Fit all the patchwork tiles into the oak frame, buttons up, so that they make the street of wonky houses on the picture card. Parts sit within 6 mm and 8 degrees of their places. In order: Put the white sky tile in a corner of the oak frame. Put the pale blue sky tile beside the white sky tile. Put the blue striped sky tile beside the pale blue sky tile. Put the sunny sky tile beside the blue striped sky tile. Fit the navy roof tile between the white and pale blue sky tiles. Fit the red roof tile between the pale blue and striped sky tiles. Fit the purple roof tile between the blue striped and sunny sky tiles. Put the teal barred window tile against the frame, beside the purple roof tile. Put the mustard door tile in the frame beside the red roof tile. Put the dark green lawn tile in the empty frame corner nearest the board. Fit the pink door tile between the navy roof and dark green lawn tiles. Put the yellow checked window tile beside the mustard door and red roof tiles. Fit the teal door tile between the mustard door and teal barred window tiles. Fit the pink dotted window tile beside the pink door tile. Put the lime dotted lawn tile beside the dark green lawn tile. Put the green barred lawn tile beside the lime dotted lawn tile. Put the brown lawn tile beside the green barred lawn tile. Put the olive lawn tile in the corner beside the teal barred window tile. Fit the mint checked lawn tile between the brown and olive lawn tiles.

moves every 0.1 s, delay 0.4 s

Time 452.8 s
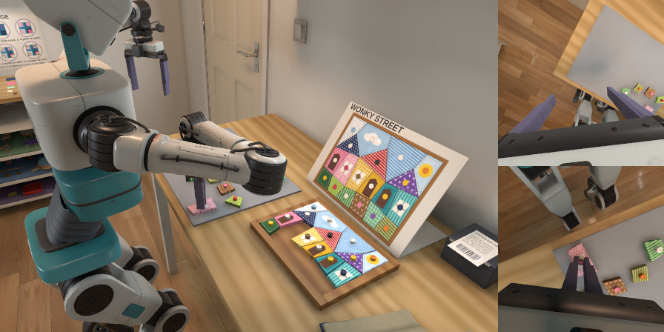C531 R463663456502600498498502600013e508593398 L412602550502600502590499457128e345564575

R504484499500513500500
R505489497499517500500
R508494496500518500500
R512497495500518500500
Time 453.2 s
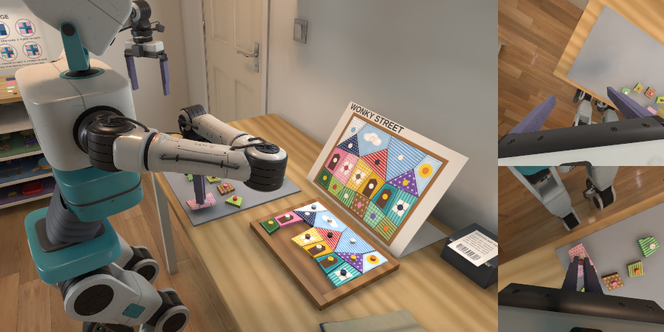C531 R463656456502600498504502600013e509590398 L412602550502600502590499457128e345564575

R514498494500518500500
R515498494500519500500
R515499494500519500500
R516500494500518500500e497495484
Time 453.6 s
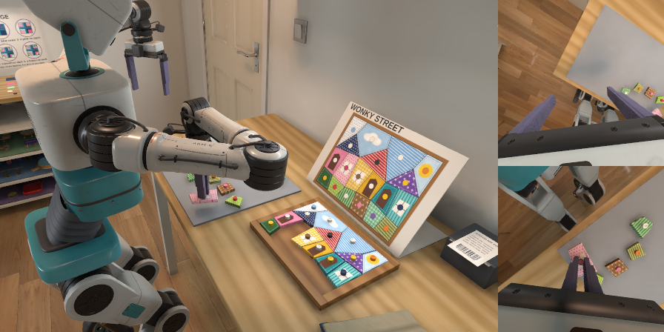C531 R465652455502600497527502596013e509588395 L412602550502600502590499457128e345564575

R516500494500518499500
R515500494500518499500
R515501495500518500500
R516501495500518500500
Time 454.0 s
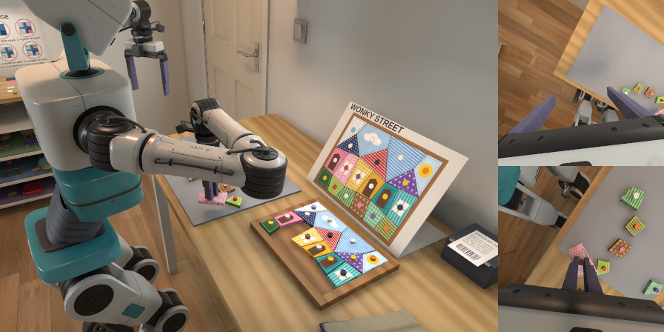C531 R472652453500600497556502583013e507587386 L412602550502600502590499457128e345564575

R516501494500518500500
R516500494500518500500
R516499495500518500500
R516499495499518499500
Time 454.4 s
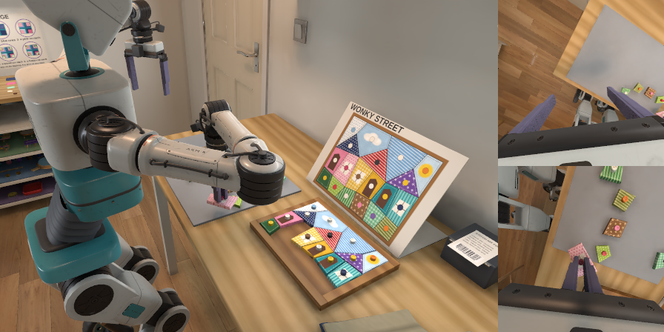C531 R479652452500600497577502564013e506587381 L412602550502600502590499457128e345564575

R516500494499519499500
R517500494500519500500
R517500494501518500500
R517500494500518499500
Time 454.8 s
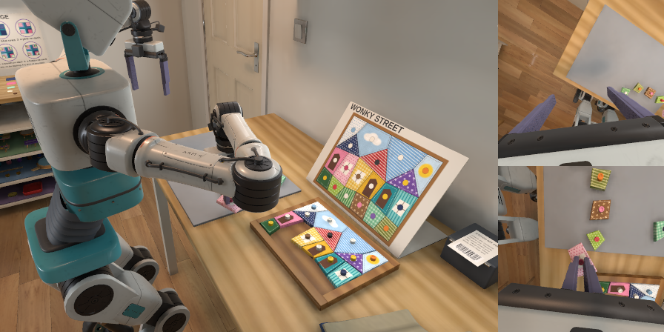C531 R486652450499600496591502540013e504587376 L412602550502600502590499457128e345564575

R516500494500518499500
R516500494500518500500
R516500494500518500500e497496494
R515500494500518500500
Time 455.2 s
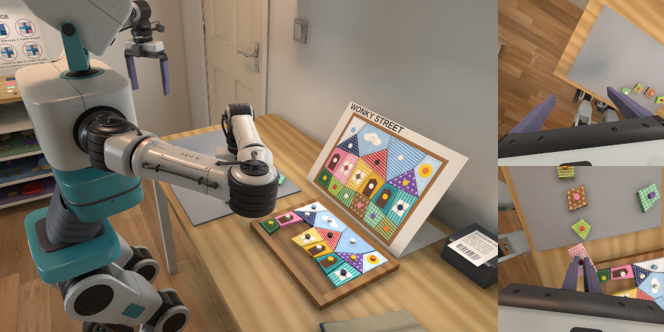C531 R494652448498600497599502513013e503586372 L412602550502600502590499457128e345564575

R515500494500518499500
R515500494500518499500
R516500494500518500500
R515500494500519500500
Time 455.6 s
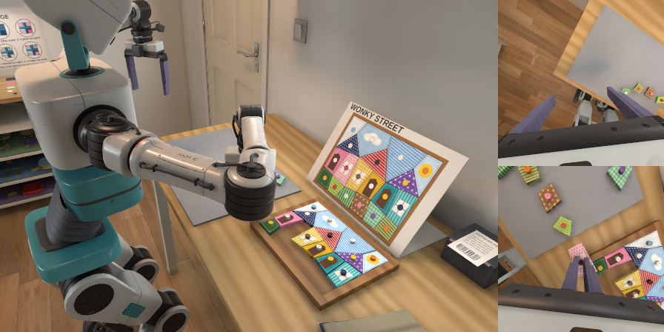C531 R500652446498600498599502488013e501586370 L412602550502600502590499457128e345564575

R515499494500519500500
R516499494500518500500
R515500494500518500500
R515501494500518499500
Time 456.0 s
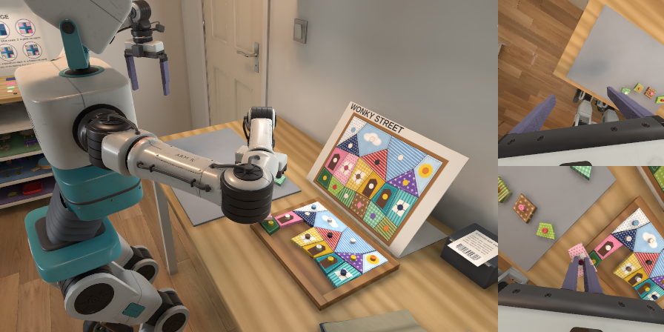C531 R509652444497600498591502458013e500585367 L412602550502600502590499457128e345564575

R516500495500518499500
R516500495500518500500
R515500495500518500500
R514501495500518499500
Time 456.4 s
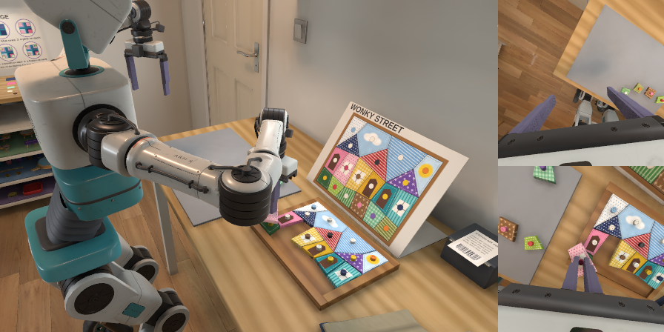C531 R516652442497600499575502434013e499585366 L412602550502600502590499457128e345564575

R515502495500518499500
R515503494500518500500
R515504494500518500500
R515504494500518500500
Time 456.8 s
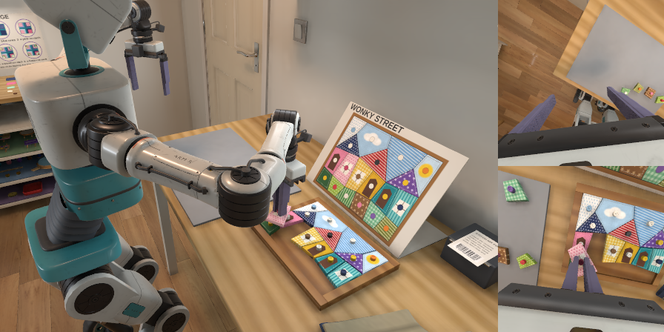C531 R523652440497600500557502418013e499585366 L412602550502600502590499457128e345564575

R514504494500519500500e501497501
R511504495500518499500
R508503496500515499500
R505504498500511500500
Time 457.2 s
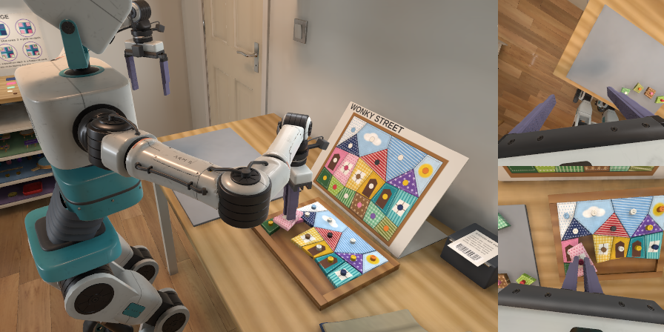C531 R530654437497600501532502405013e499586366 L412602550502600502590499457128e345564575

R502503500500506500500
R500501500499502500500
hold
R500499500500500500500
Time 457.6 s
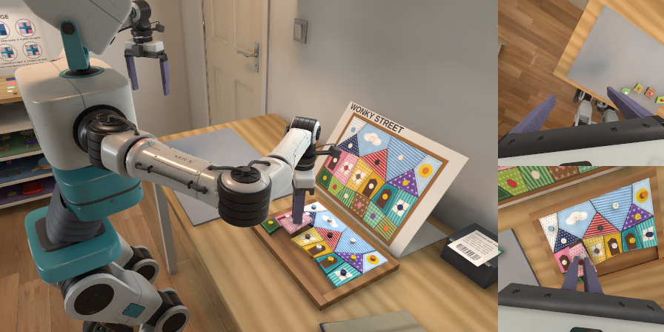C531 R535655435498600502507502400013e499585366 L412602550502600502590499457128e345564575

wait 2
R500502500
R500505500
R500505500
R500504500
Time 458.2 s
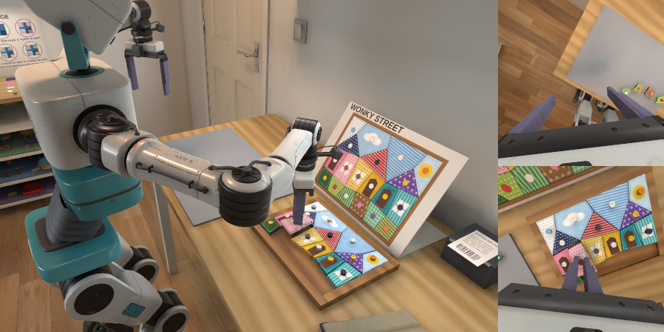C531 R535656435498600501504502400013e499586366 L412602550502600502590499457128e345564575

R500503499
R500502499
R501502500
hold
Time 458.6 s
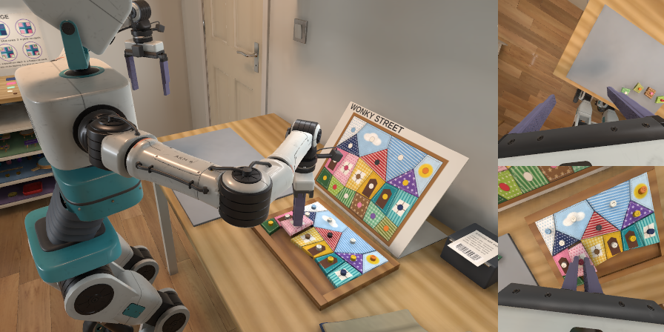C531 R535657435498600502504502400013e499586366 L412602550502600502590499457128e345564575

hold
hold
hold
hold
